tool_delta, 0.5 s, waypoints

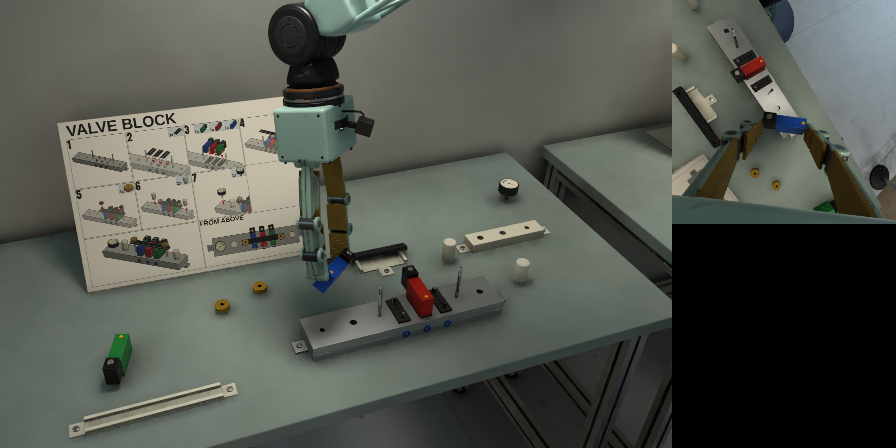R -4 672 859, 9 96 -28, -38 -23 -90, 81. Camera 823, 1 58 81, 100 -1 0

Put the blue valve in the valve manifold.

R556478496538536455490
